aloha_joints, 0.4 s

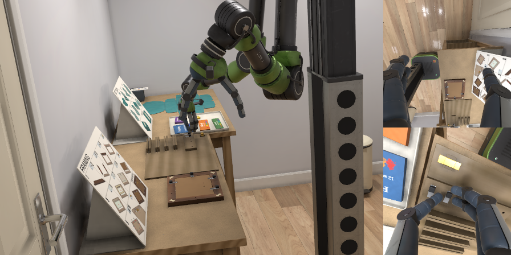R joints 41 2 75 -22 -42 -147, 389 -532 856, -3 0 -100, -46 89 1, 15, tips 0 -17 146, 12 15 147, -12 15 146. L joints 54 6 129 37 -108 137, 358 496 1192, 2 2 -100, 99 -14 2, 126, tips 0 75 145, 12 -74 147, -12 -74 147. Torso joints 828. Base. Camera 447 1669 1502, -3 -96 -28, -99 6 -11
[0.948, 0.102, 2.249, 0.647, -1.879, 2.398, 1.00, 0.000, 0.075, 0.145, 0.012, -0.074, 0.147, -0.012, -0.074, 0.147, 0.720, 0.034, 1.301, -0.389, -0.725, -2.563, 0.12, 0.000, -0.017, 0.146, 0.012, 0.015, 0.147, -0.012, 0.015, 0.146, 0.828, 0.000, 0.000, 0.000]

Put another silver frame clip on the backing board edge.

[0.948, 0.102, 2.249, 0.647, -1.878, 2.398, 1.00, 0.000, 0.075, 0.145, 0.012, -0.074, 0.147, -0.012, -0.074, 0.147, 0.714, 0.034, 1.290, -0.402, -0.719, -2.543, 0.12, 0.000, -0.017, 0.145, 0.012, 0.015, 0.147, -0.012, 0.015, 0.146, 0.828, 0.000, 0.000, 0.000]
